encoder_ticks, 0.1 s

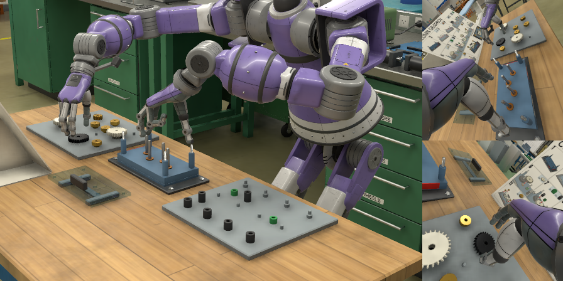R joints 101 65 -77 95 83 -50 -1, 571 -278 53, 1 0 -100, 86 51 1, 67, tips 15 6 124, 24 88 126, 6 88 125, -10 41 66. L joints 104 42 -71 102 87 -64 -8, 522 56 114, 0 -1 -100, -42 91 -1, 96, tips 15 12 123, 23 -102 126, 6 -106 125, -10 -40 66. Torso joints 404. Base. Camera 1408 1311 662, -59 -73 -34, -78 63 1
3194,2785,1168,3131,2991,1479,2035,67,15,6,124,24,88,126,6,88,125,-10,41,66,3236,2529,1241,3213,3035,1316,1958,96,15,12,123,23,-102,126,6,-106,125,-10,-40,66,404,0,0,2048

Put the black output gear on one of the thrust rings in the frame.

3190,2784,1167,3130,2989,1483,2035,66,15,6,124,24,88,126,6,88,125,-10,41,66,3237,2539,1243,3224,3032,1314,1972,94,15,4,124,23,-101,126,6,-102,125,-10,-41,65,404,0,0,2048
